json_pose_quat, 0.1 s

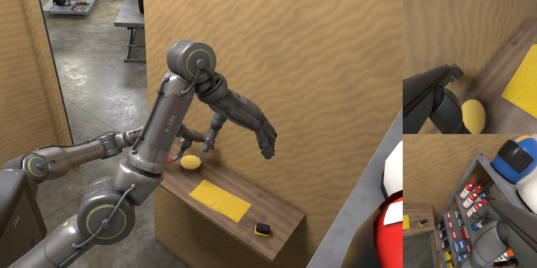R 710 15 630, 0 0 -100, 100 0 0, 114, tips 18 -13 147, 25 124 148, 5 125 149, -15 125 145, -33 123 122. L 680 593 114, 0 0 -100, -91 -42 0, 114, tips 17 43 126, 25 -154 126, 5 -154 127, -15 -153 124, -36 -147 101. Camera 550 -547 1081, 11 80 -59, 99 -10 6
{"right": {"position": [0.710, 0.015, 0.630], "rotation": [0.000, 0.707, 0.707, -0.002], "gripper": 0.114, "thumb": [0.018, -0.013, 0.147], "index": [0.025, 0.124, 0.148], "middle": [0.005, 0.125, 0.149], "ring": [-0.015, 0.125, 0.145], "little": [-0.033, 0.123, 0.122]}, "left": {"position": [0.680, 0.593, 0.114], "rotation": [0.001, 0.843, -0.538, 0.000], "gripper": 0.114, "thumb": [0.017, 0.043, 0.126], "index": [0.025, -0.154, 0.126], "middle": [0.005, -0.154, 0.127], "ring": [-0.015, -0.153, 0.124], "little": [-0.036, -0.147, 0.101]}}

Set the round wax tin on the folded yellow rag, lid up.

{"left": {"position": [0.678, 0.608, 0.107], "rotation": [0.002, 0.870, -0.493, 0.000], "thumb": [0.017, 0.035, 0.134], "index": [0.025, -0.145, 0.134], "middle": [0.005, -0.145, 0.135], "ring": [-0.015, -0.144, 0.132], "little": [-0.033, -0.140, 0.109]}}
